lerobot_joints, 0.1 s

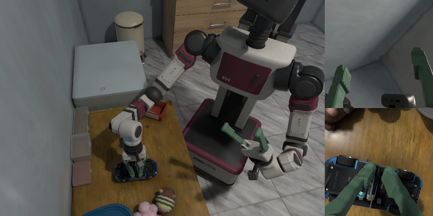R joints 36 23 71 -145 89 -35, 558 -194 62, 28 23 -93, 64 -77 0, 12. L joints 8 20 126 145 -40 38, 390 87 383, 18 -66 73, 22 75 62, 100. Torso joints 357. Camera 827 75 909, -56 -33 -76, -53 84 3
{"right_j1.pos": 36.3, "right_j2.pos": 22.7, "right_j3.pos": 70.7, "right_j4.pos": -144.8, "right_j5.pos": 89.2, "right_j6.pos": -34.9, "right_grip.pos": 12, "left_j1.pos": 8.5, "left_j2.pos": 20.0, "left_j3.pos": 126.2, "left_j4.pos": 144.8, "left_j5.pos": -40.1, "left_j6.pos": 37.7, "left_grip.pos": 100, "t1.pos": 356.6}

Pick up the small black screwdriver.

{"right_j1.pos": 41.0, "right_j2.pos": 21.0, "right_j3.pos": 66.1, "right_j4.pos": -151.5, "right_j5.pos": 96.5, "right_j6.pos": -34.8, "right_grip.pos": 13, "left_j1.pos": 8.5, "left_j2.pos": 20.0, "left_j3.pos": 126.2, "left_j4.pos": 144.8, "left_j5.pos": -40.1, "left_j6.pos": 37.7, "left_grip.pos": 100, "t1.pos": 356.6}
